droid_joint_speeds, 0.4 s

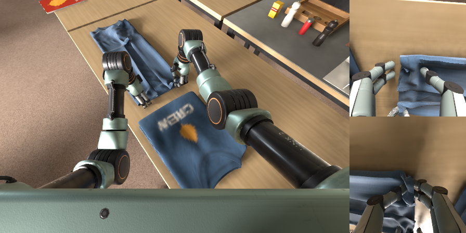R joints 55 -18 35 0 -86 159, 653 -9 797, 4 20 -98, -81 -57 -15, 0, tips 0 -8 143, 12 9 144, -12 8 145. L joints 24 -9 91 0 -108 -141, 553 146 799, 12 -16 -98, 81 59 0, 52, tips 0 35 145, 12 -35 146, -12 -34 147. Torso joints 652. Base. Head 0 60. Camera 118 0 1396, 50 0 -87, 0 -100 0

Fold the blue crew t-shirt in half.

[0.00, 0.00, 0.00, 0.00, 0.00, 0.00, 1.00, 0.000, 0.000, 0.000, 0.000, 0.000, 0.000, 0.000, 0.000, 0.000, 0.00, 0.01, -0.01, 0.01, 0.00, 0.00, 0.69, 0.000, -0.026, -0.006, 0.000, 0.016, -0.004, 0.000, 0.022, -0.005, -0.001, 0.000, 0.000, 0.000, 0.00, 0.00]
